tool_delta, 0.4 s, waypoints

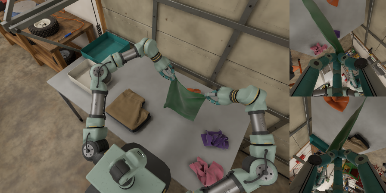R 342 730 496, -41 75 52, -61 20 -77, 1, tips 0 -7 148, 7 4 147, -8 6 149. L 161 729 626, 62 74 -25, 54 -17 83, 1, tips 0 8 149, 6 -5 149, -7 -6 149. Base. Camera 1959, 0 83 56, 100 0 0

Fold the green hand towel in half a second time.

R511471505503497494499t500512494i488493493m517489489 L515531511496498509502t500486493i484511489m517512490 B500500500
